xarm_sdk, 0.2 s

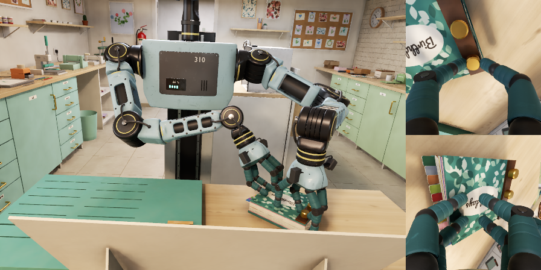R 390 248 59, 39 51 -76, 46 61 64, 14, tips 19 -15 131, 19 15 131, -19 15 131, -19 -15 131. L 506 288 59, 1 0 -100, 88 48 1, 15, tips 19 15 131, 19 -16 132, -19 -56 131, -19 56 131. Base. Camera 1062 40 441, -94 2 -33, 0 100 4
right.set_servo_cartesian([389.9, 247.8, 59.0, 139.9, -0.1, 142.6])
right.set_gripper_position(107)
right.move_thumb(18.6, -15.1, 131.1)
right.move_index(18.6, 15.2, 130.6)
right.move_middle(-18.6, 15.3, 130.9)
right.move_ring(-18.6, -15.0, 131.0)
left.set_servo_cartesian([506.5, 287.9, 59.2, 179.5, 0.3, 118.9])
left.set_gripper_position(117)
left.move_thumb(19.0, 15.4, 131.2)
left.move_index(18.6, -16.2, 131.7)
left.move_middle(-18.6, -56.0, 130.7)
left.move_ring(-18.6, 56.1, 131.0)
base.move(0.0, 0.0, 0.0)

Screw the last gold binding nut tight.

right.set_servo_cartesian([391.9, 247.3, 47.6, 140.3, 0.1, 142.3])
right.set_gripper_position(207)
right.move_thumb(19.5, -28.1, 134.1)
right.move_index(18.6, 14.7, 130.6)
right.move_middle(-18.6, 14.4, 130.8)
right.move_ring(-18.6, -35.6, 134.4)
left.set_servo_cartesian([499.1, 286.2, 58.4, 180.0, 0.1, 92.9])
left.set_gripper_position(3)
left.move_thumb(18.9, 11.6, 130.0)
left.move_index(18.6, -10.2, 129.8)
left.move_middle(-18.6, -56.5, 130.6)
left.move_ring(-18.6, 56.3, 130.9)
base.move(0.1, 0.1, 0.0)
